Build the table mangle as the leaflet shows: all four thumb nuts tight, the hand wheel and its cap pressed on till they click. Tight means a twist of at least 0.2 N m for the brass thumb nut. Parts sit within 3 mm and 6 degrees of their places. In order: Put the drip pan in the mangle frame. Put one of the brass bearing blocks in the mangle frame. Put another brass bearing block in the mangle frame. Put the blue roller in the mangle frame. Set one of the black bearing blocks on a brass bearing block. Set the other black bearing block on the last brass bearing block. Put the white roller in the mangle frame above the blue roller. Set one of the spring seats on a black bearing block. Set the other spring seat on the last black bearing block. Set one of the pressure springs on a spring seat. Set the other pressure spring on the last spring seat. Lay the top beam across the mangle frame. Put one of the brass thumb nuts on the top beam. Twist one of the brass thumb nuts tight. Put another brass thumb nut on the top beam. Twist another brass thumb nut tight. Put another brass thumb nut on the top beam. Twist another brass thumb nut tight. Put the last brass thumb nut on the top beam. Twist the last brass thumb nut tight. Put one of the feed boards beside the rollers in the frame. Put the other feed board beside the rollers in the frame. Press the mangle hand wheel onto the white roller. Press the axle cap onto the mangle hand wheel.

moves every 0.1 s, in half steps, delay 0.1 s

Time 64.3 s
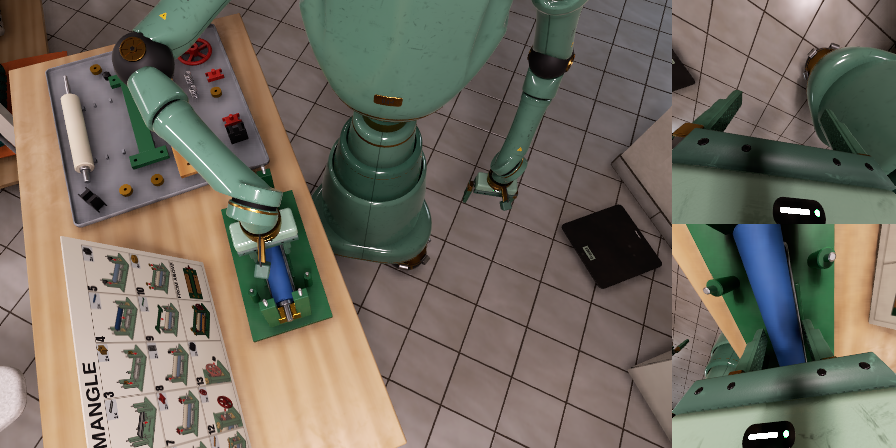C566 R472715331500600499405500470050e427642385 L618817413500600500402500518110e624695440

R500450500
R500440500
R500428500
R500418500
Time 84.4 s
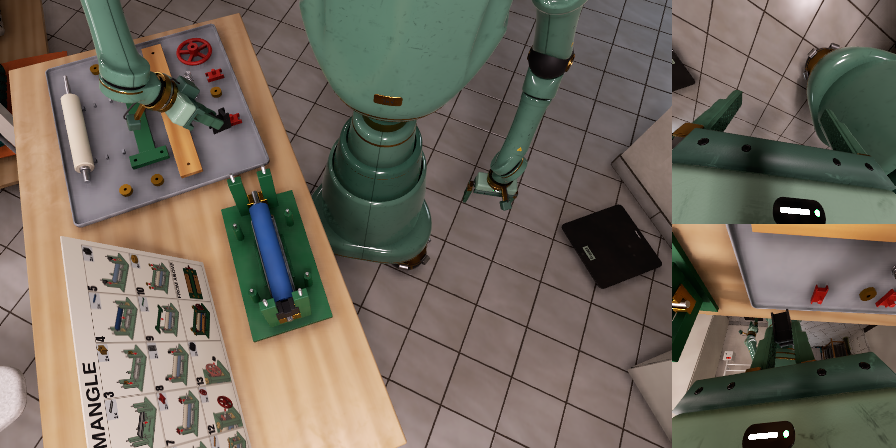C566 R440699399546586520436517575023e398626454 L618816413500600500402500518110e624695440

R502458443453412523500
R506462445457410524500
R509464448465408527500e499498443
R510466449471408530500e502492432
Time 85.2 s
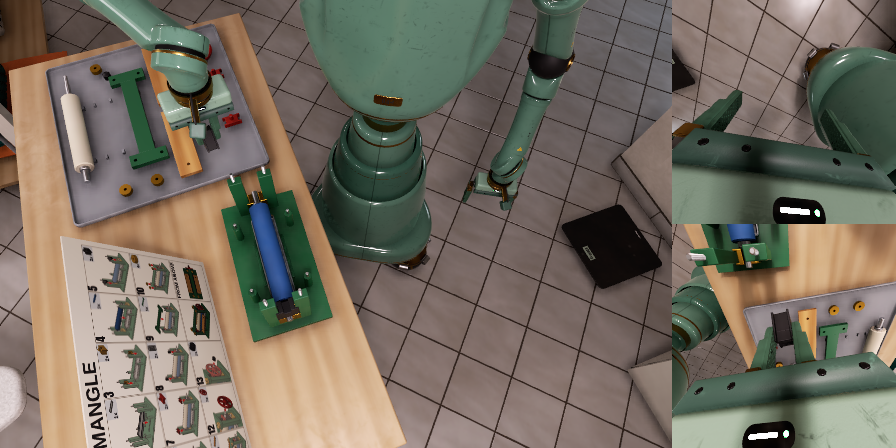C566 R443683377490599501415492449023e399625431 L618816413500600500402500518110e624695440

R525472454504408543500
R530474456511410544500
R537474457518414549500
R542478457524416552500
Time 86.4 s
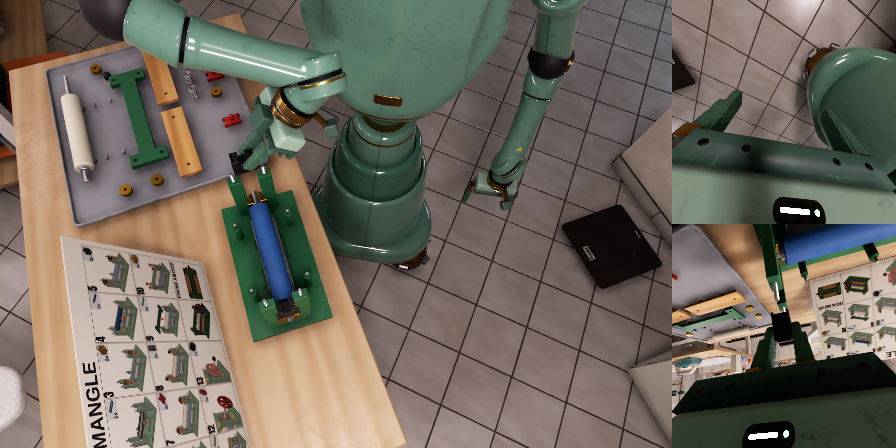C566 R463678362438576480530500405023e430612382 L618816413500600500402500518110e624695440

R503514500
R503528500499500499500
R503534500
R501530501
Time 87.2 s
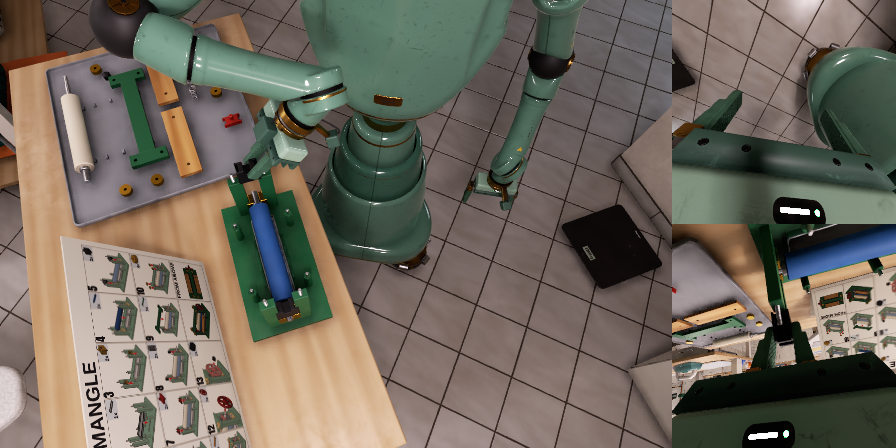C566 R464686361438576480530499405023e431618380 L618816413500600500402500518110e624695440

R500510500
R500512500
R501520501e496528501
R501528501e496536501
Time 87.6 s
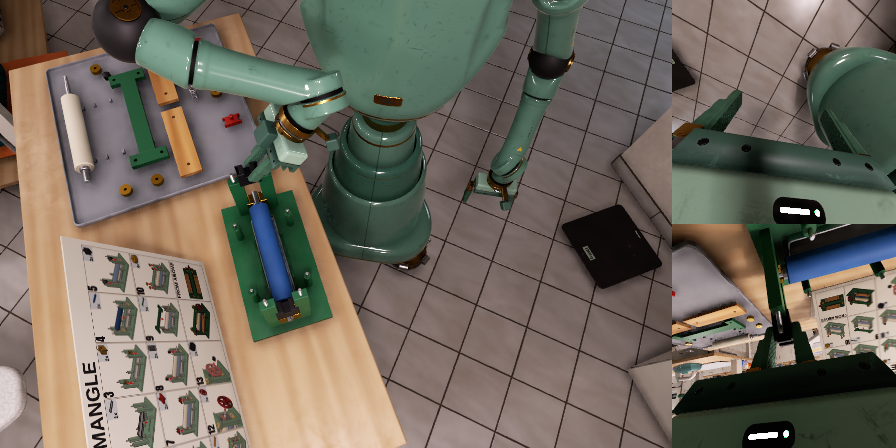C566 R464688361438576480530499405023e431620380 L618816413500600500402500518110e624695440

R501540501e500540500
R501548501
R501550501
R501548501
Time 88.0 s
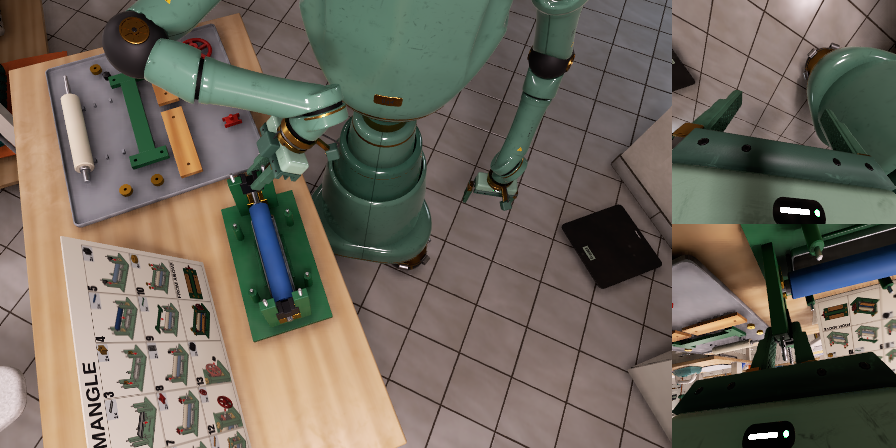C566 R464697361438576480530499405023e431628380 L618816413500600500402500518110e624695440

R501542501
R501534501
R501524501
R501516501
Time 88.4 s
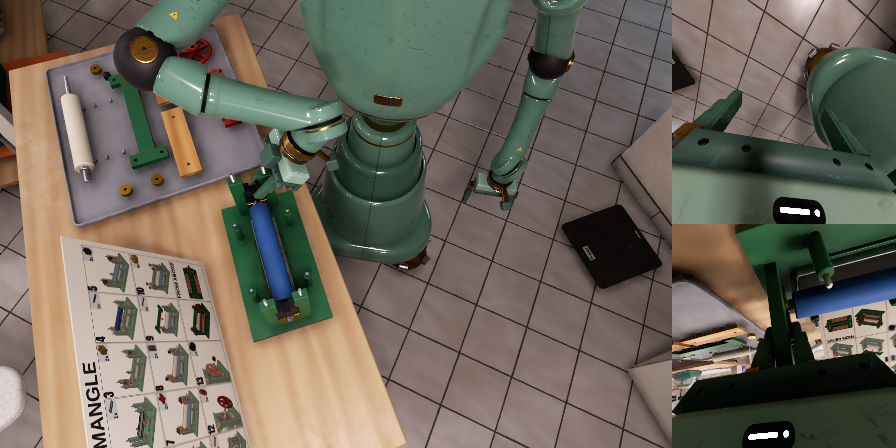C566 R464705361438576480530499405023e431636381 L618816413500600500402500518110e624695440

R501508501
hold
hold
R501504501501500499514
R501504501501500499507
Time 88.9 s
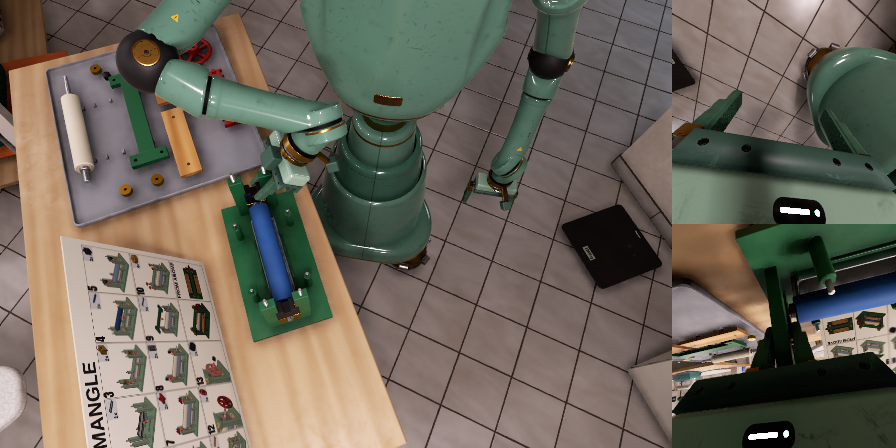C566 R464707361438576480530499405023e431638381 L618817413500600500402500518110e624695440

hold
hold
R500492500
R500484500
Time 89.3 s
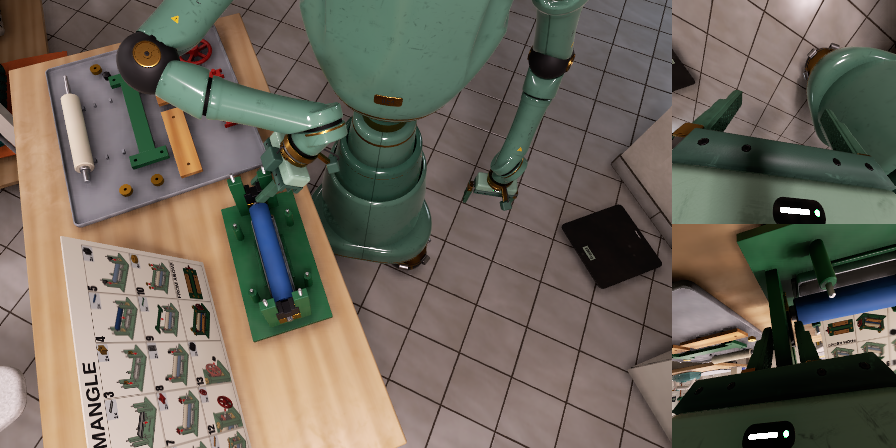C566 R464707361438576480530500405030e431638381 L618817413500600500402500518110e624695440

R500472500
R500464500
R500452500e497462497
R499442501e496452498
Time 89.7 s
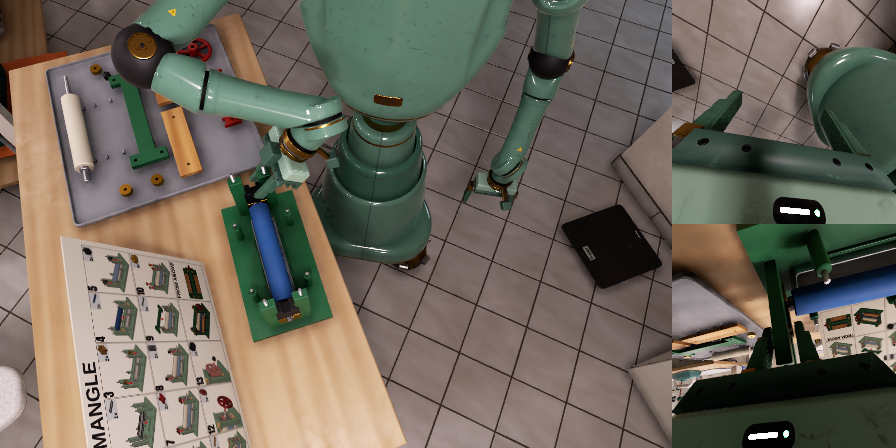C566 R464702361439576480530499405030e431634380 L618817413500600500402500518110e624695440

R499430501e494442500
R500422500
R479432492499504499500
R443460480495508494500
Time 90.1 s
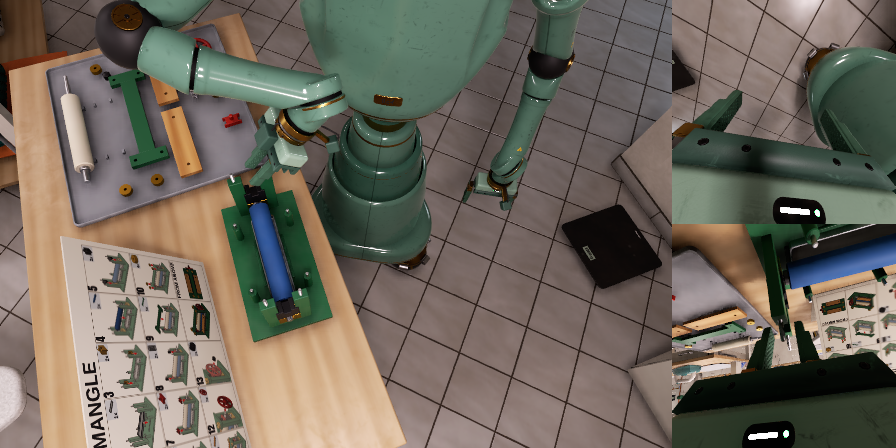C566 R464688362439577480530499405030e430622381 L618817413500600500402500518110e624695440

R409486482490516487520
R385504498488526481500
R378512516485532476500e398550640
R378518528484536474500e412540652
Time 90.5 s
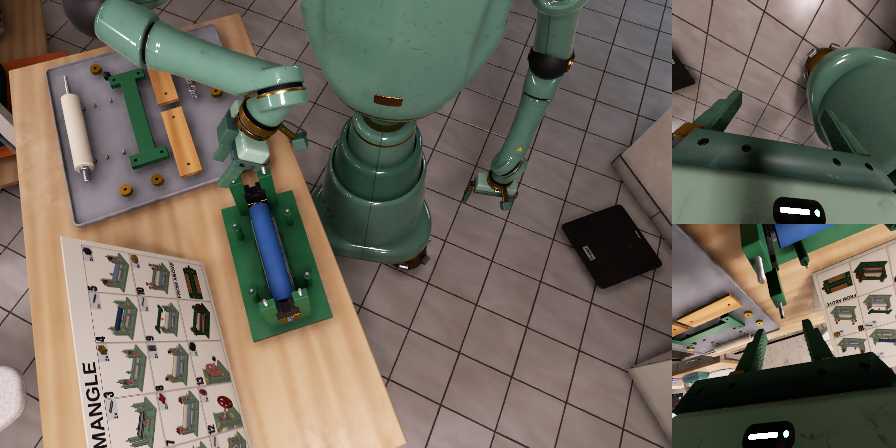C566 R447684359444581482519492402050e413623397 L618816413500600500402500518110e624695440

R379520535484538474500
R380522536484542471500
R383522539485544473500
R384522543487544471500
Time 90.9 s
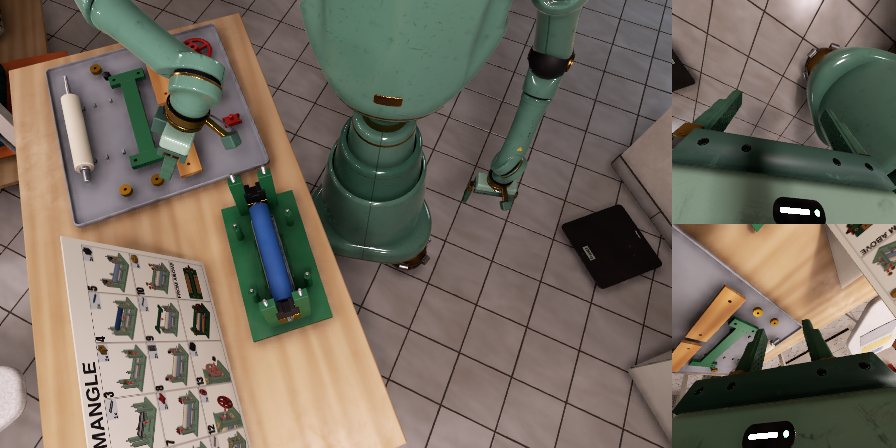C566 R422688366456589486489479403050e400629428 L618816413500600500402500518110e624695440

R387524546489546471500
R387524549491548473500
R388526551492548474500
R390526552495546474500
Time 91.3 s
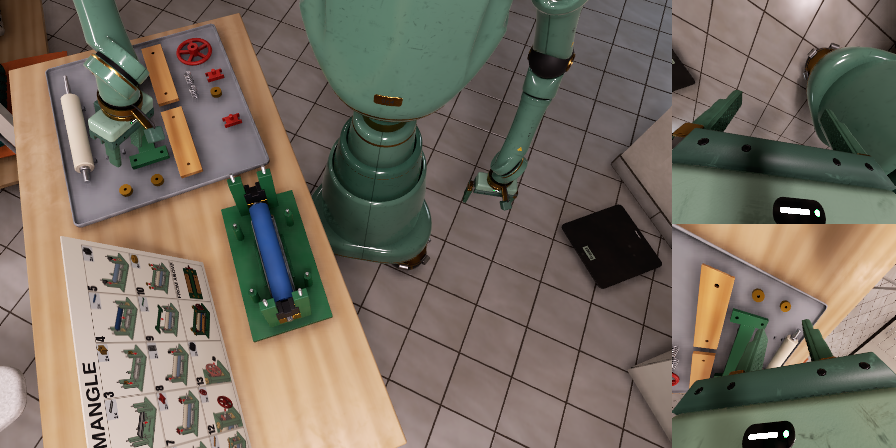C566 R398693376471595491453478415050e398626450 L618816413500600500402500518110e624695440

R391528556496546476500
R392530558498546477500
R395532564502546479500
R401532567503544480500
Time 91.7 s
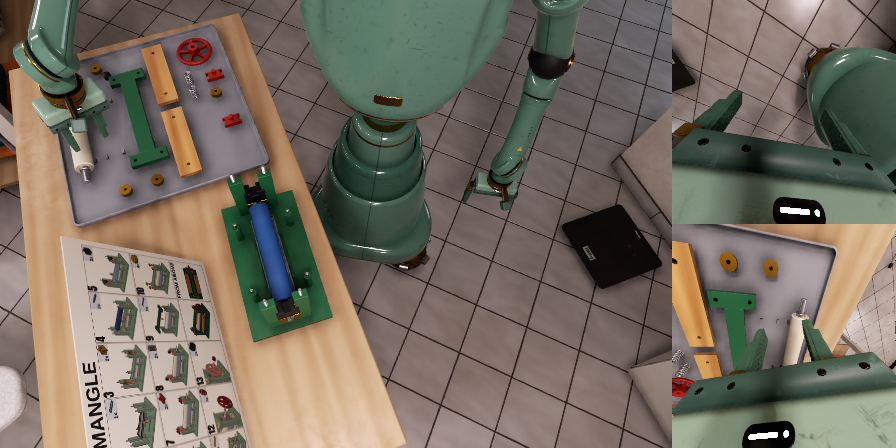C566 R375699388486599495424487436050e399624458 L618816413500600500402500518110e624695440

R412532567503538483500
R427530566502530487500
R450528561502520493500
R473522550
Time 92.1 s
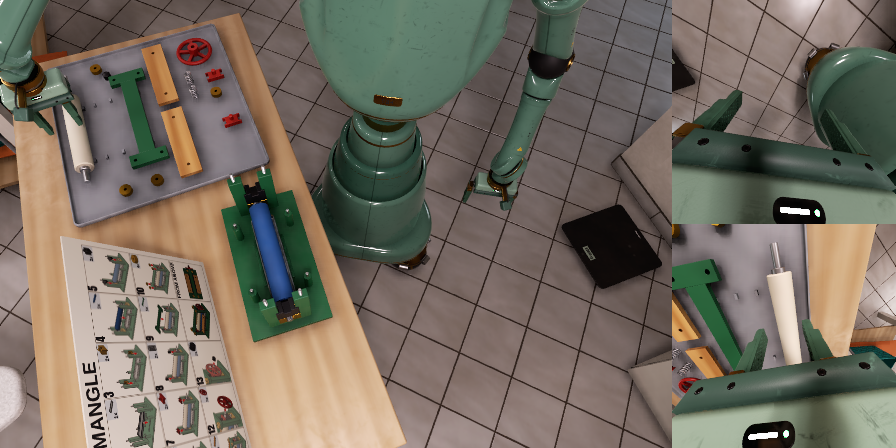C566 R357706402499600499409499459050e399625456 L618816413500600500402500518110e624695440

R492514535
hold
hold
hold
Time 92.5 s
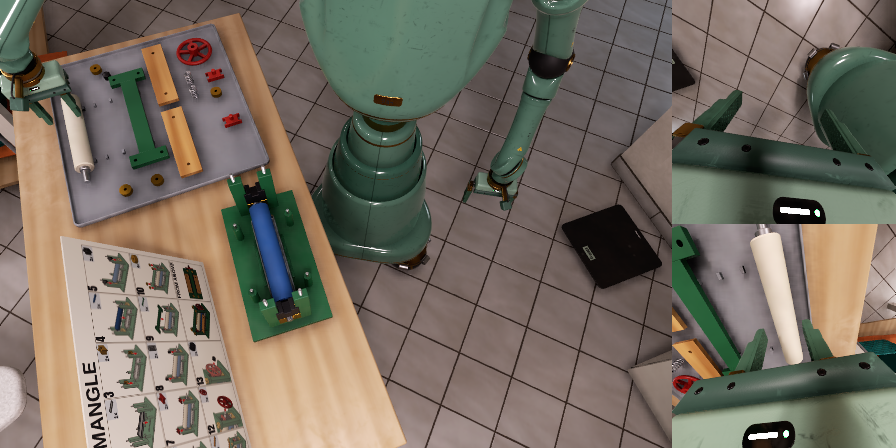C566 R354709410500600499407500463050e399625458 L618816413500600500402500518110e624695440

R500500500
R500506500
R500518503503502500500
R500532503
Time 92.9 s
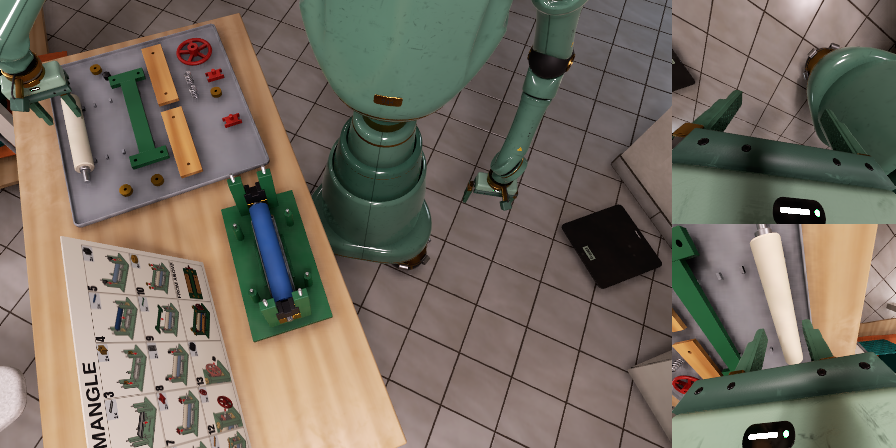C566 R354710410500600499407500463050e399625458 L618816413500600500402500518110e624695440

R500546500
R500550500
R500546500
R499534501
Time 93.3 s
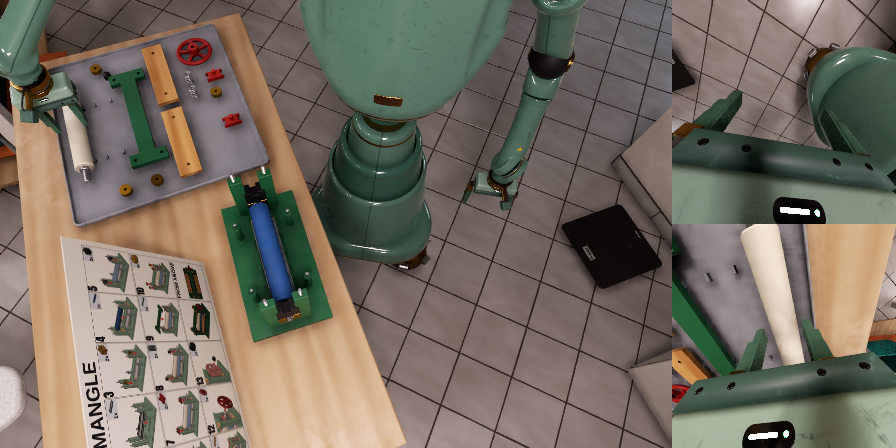C566 R353718410500600501407500463050e398627453 L618816413500600500402500518110e624695440

R500524500
R501516501
hold
R500500500
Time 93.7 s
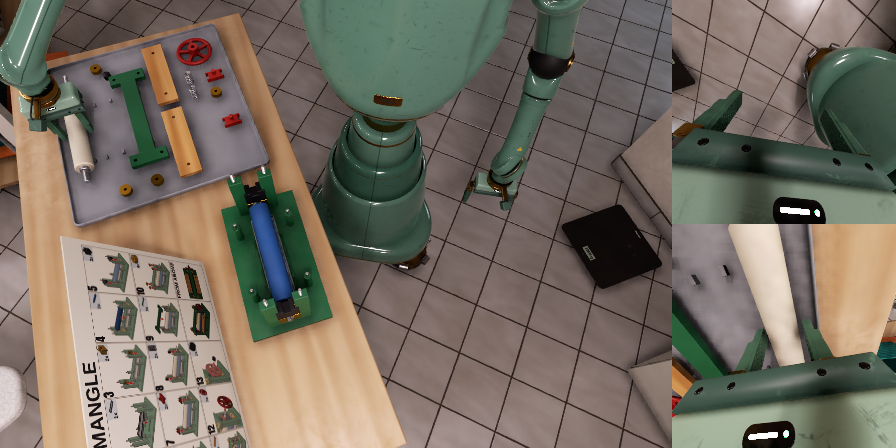C566 R353724410500600501407500463050e398630450 L618816413500600500402500518110e624695440

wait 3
R500498500500500500460
R500498500500500500460
R500500500500500500460
hold
hold
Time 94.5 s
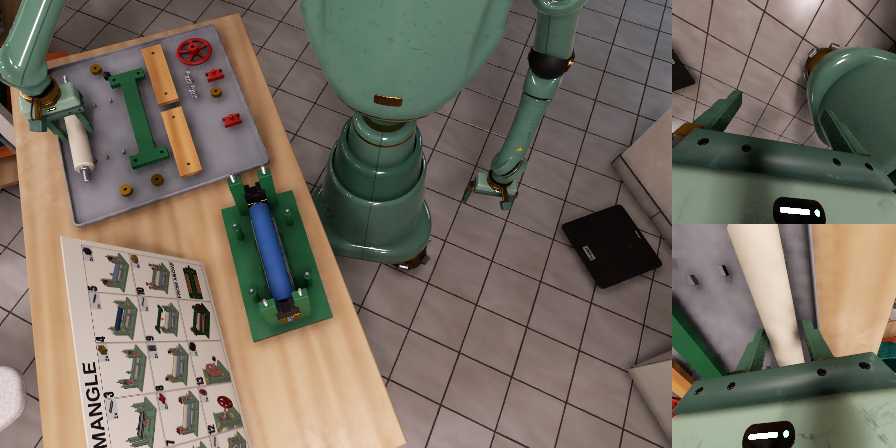C566 R353725410500600501407500463050e398630450 L618816413500600500402500518110e624695440

hold
R499498501499500501460
hold
hold
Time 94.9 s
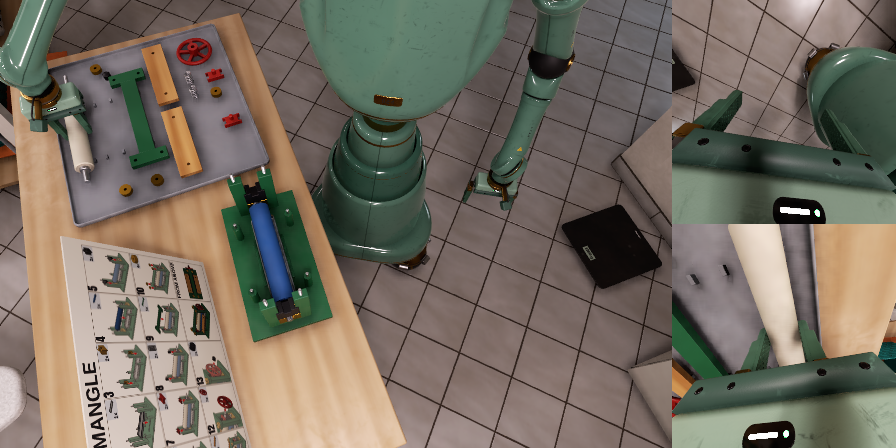C566 R354725410500600501407500463039e398630450 L618817413500600500402500518110e624695440

R499488499
R499476499
R500460500
R501448501
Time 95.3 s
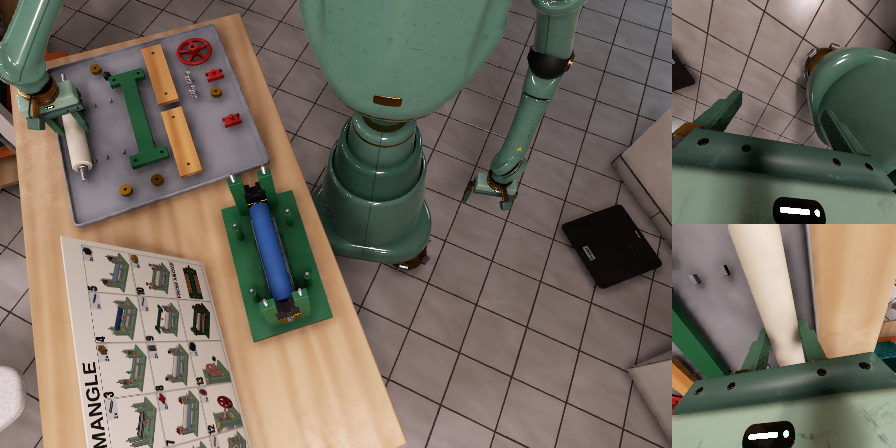C566 R353722410500600500407500463039e398629452 L618816413500600500402500518110e624695440

R501432501
R501430499
R501452499
hold
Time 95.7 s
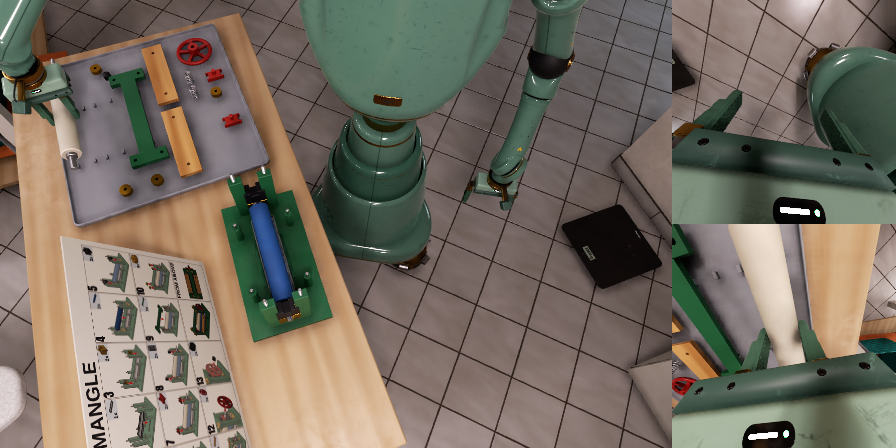C566 R353710410499600500407500463039e399625457 L618816413500600500402500518110e624695440

hold
hold
hold
R501494501
hold
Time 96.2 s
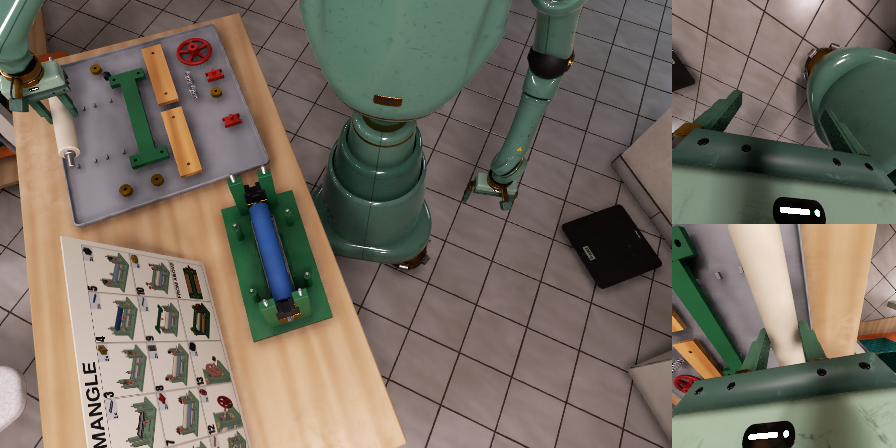C566 R353709410500600500407500463039e399624458 L618816413500600500402500518110e624695440

R503494500
hold
hold
hold
R513478493
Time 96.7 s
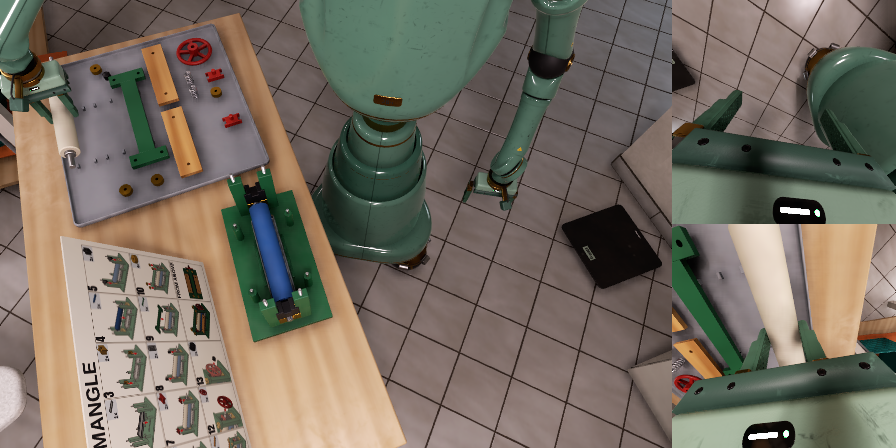C566 R354709410500600500407500463039e399624458 L618816413500600500402500518110e624695440

R529462484
R555450468
R575448454
R591448442500502500500
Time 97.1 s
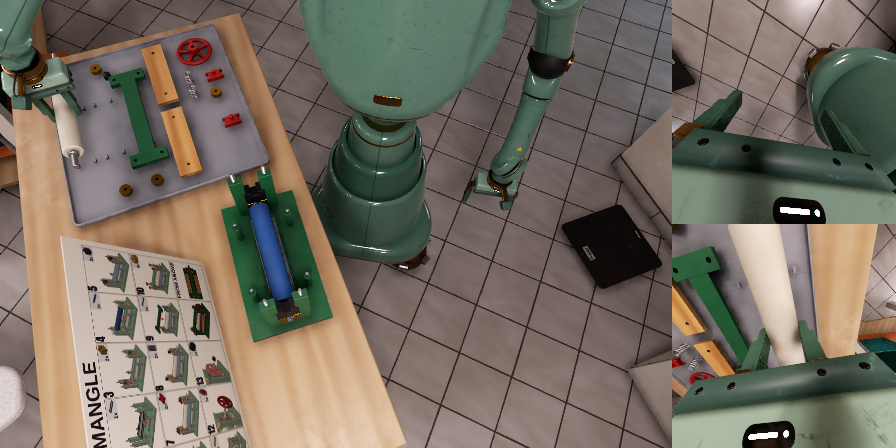C566 R361702405499600500407499463039e400623461 L618816413500600500402500518110e624695440

R601450435
R605452434500502497500
R608454434
R608458434499502499500
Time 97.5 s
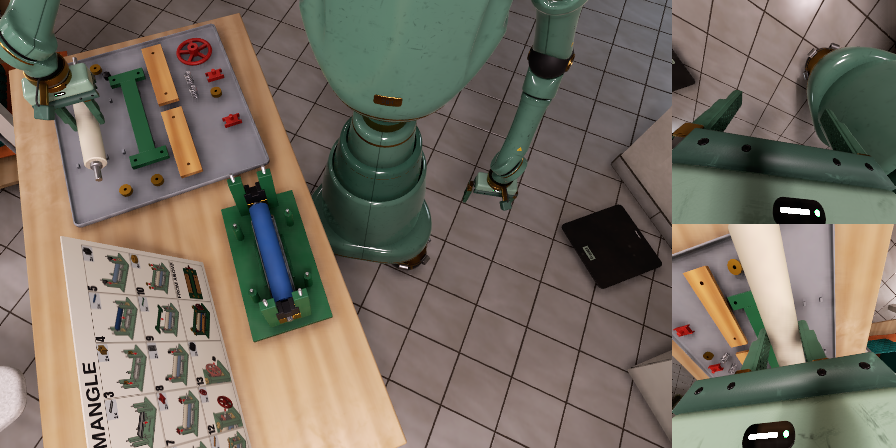C566 R381692392499600501406499465039e400621461 L618816413500600500402500518110e624695440

R609462432
R609464432
R608464431499500499500
R608466431499502499500
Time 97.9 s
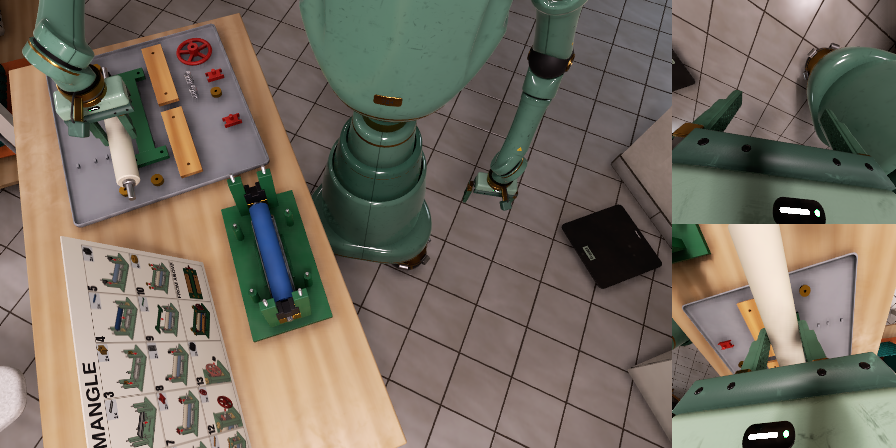C566 R403685378499600500406499466039e398624452 L618816413500600500402500518110e624695440

R609468432e504516408
R609472432e511512401
R608472431500502500500e517508399
R609478432e527504392
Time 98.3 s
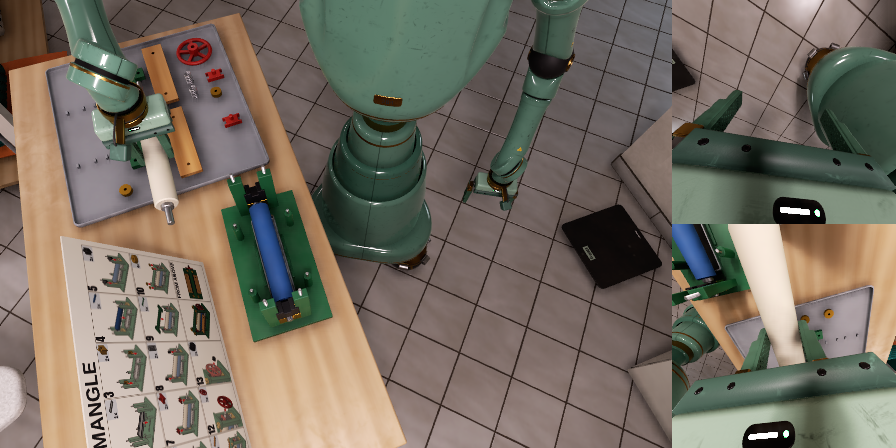C566 R425680363499600500405500468039e399628433 L618816413500600500402500518110e624695440

R608480434499502499500
R609484432
R609488432499502499500
R609496432
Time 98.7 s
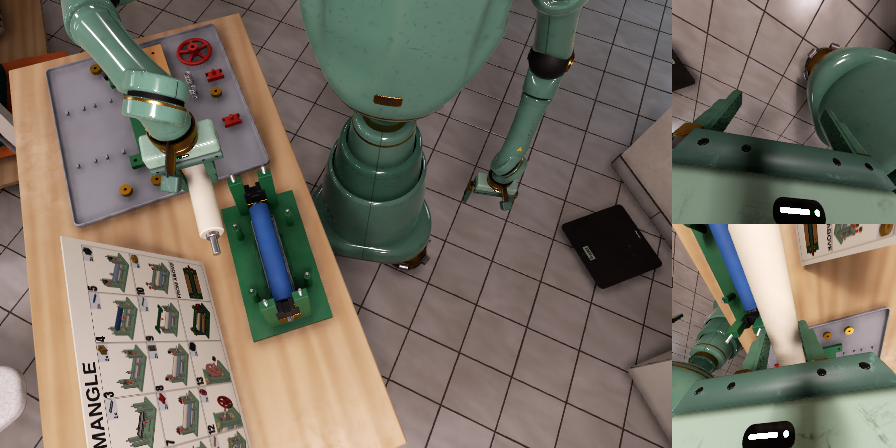C566 R447677348500600500405500469039e405629411 L618816413500600500402500518110e624695440

R607504435
R594518445497502500500
R573530455
R546538473
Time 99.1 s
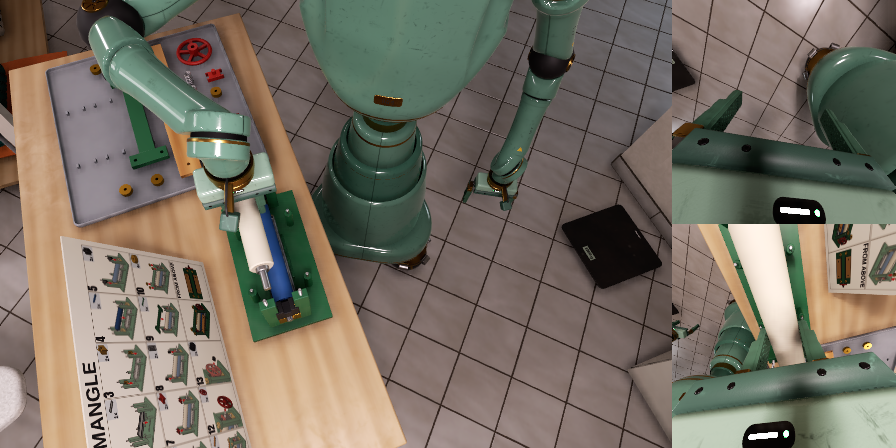C566 R467680335499600500404499471039e419629391 L618817413500600500402500518110e624695440

R523536486
R507522496
hold
hold
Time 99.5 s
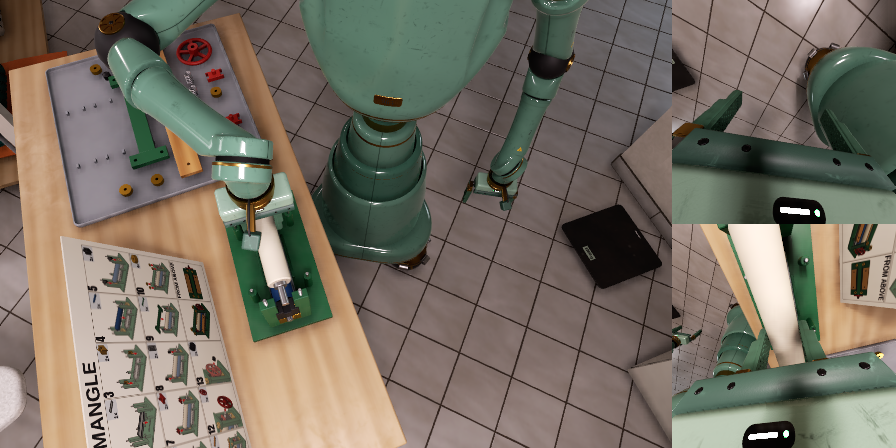C566 R472686332500600499404500471039e424634386 L618816413500600500402500518110e624695440

hold
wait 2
R499498501
hold
hold
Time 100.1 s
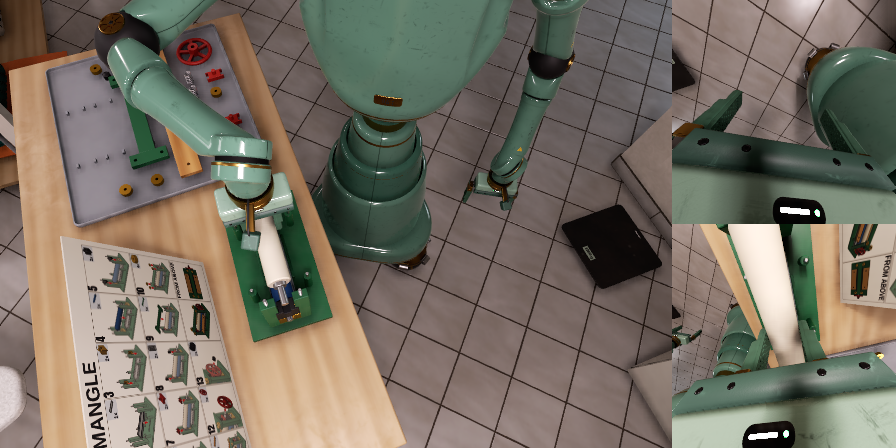C566 R472686332500600499404500471039e424634386 L618817413500600500402500518110e624695440

hold
R498508504
R497522503503498500500
R497538503
R499544501
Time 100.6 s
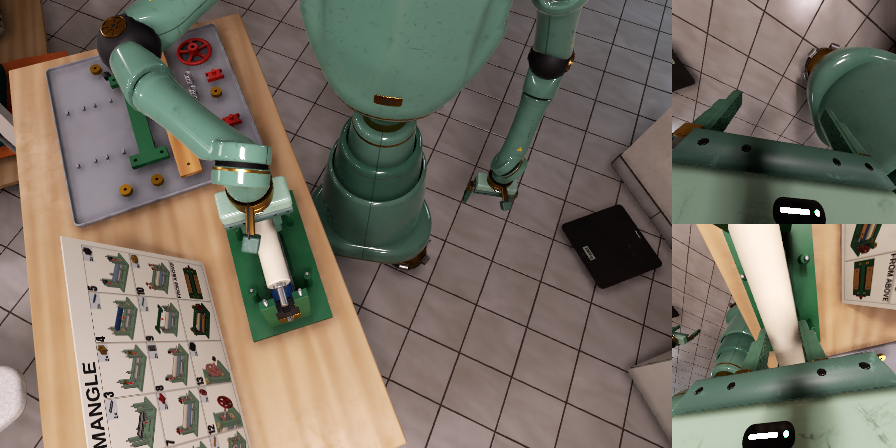C566 R471690332500600501405500470039e424636387 L618816413500600500402500518110e624695440

R500544503
R501536501
R501528501
R501522501
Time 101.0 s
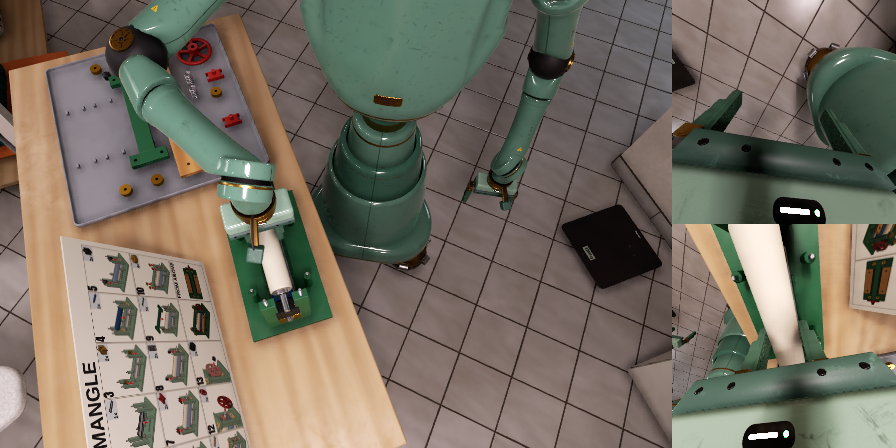C566 R471700332500600501405500470039e425641387 L618816413500600500402500518110e624695440

R500512500
R499506501
R499502501
R501502501
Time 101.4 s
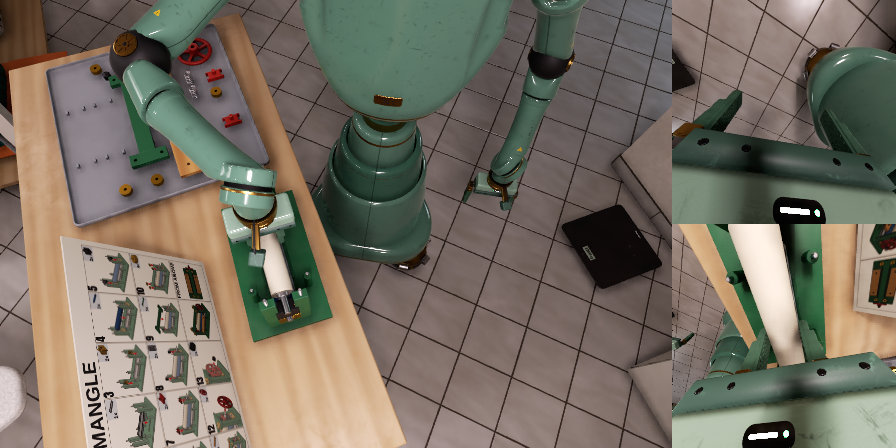C566 R471703332500600501405500470039e425643387 L618817413500600500402500518110e624695440

R501506501
R501508501
R500510500
R500510500
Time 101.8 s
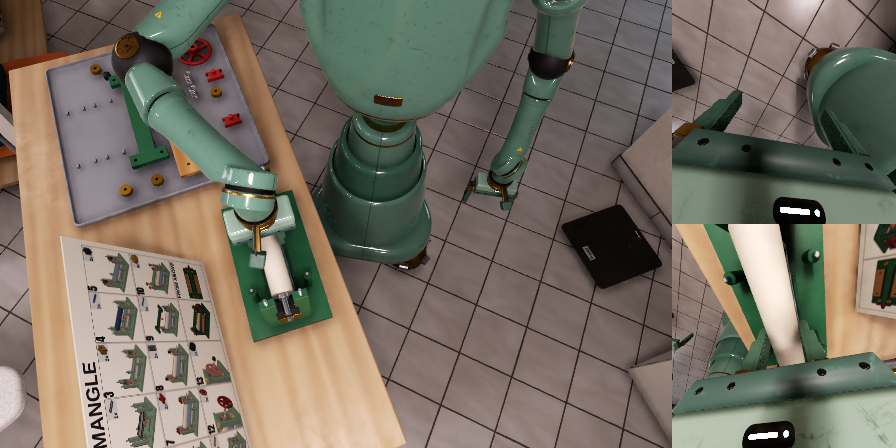C566 R471705332500600501405500470039e425645388 L618817413500600500402500518110e624695440

hold
hold
hold
R500504500500500500514
R500504500500500500511
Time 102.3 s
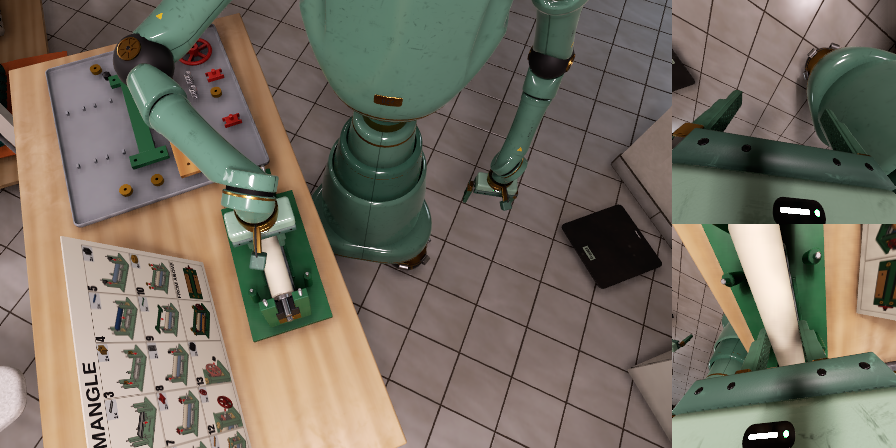C566 R471706332500600500405500470039e426645388 L618817413500600500402500518110e624695440

hold
R500490500
R500478500
R499466501
